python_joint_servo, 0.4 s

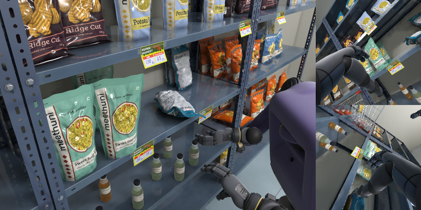R joints 39 13 -55 127 -47 -82 -24, 536 -110 923, 74 -66 -15, 68 72 18, 70, tips 16 -3 105, 26 83 107, 7 83 107. L joints 52 71 -49 121 -57 -5 132, 565 219 974, 63 -56 -53, -42 33 -85, 83, tips 17 11 104, 26 -92 107, 7 -92 107. Torso joints 217. Camera 732 795 1547, 0 -89 -46, -100 0 -1
right.servo_j([0.674, 0.223, -0.958, 2.211, -0.818, -1.433, -0.416])
right.gripper.move(0.070)
right.move_thumb(0.016, -0.003, 0.105)
right.move_index(0.026, 0.083, 0.107)
right.move_middle(0.007, 0.083, 0.107)
left.servo_j([0.913, 1.241, -0.848, 2.115, -0.995, -0.088, 2.307])
left.gripper.move(0.083)
left.move_thumb(0.017, 0.011, 0.104)
left.move_index(0.026, -0.092, 0.107)
left.move_middle(0.007, -0.092, 0.107)
torso.move(0.217)

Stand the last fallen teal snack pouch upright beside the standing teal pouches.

right.servo_j([0.654, 0.052, -0.973, 2.108, -1.170, -1.528, -0.099])
right.move_thumb(0.017, -0.002, 0.105)
left.servo_j([0.914, 1.240, -0.849, 2.115, -0.994, -0.088, 2.307])
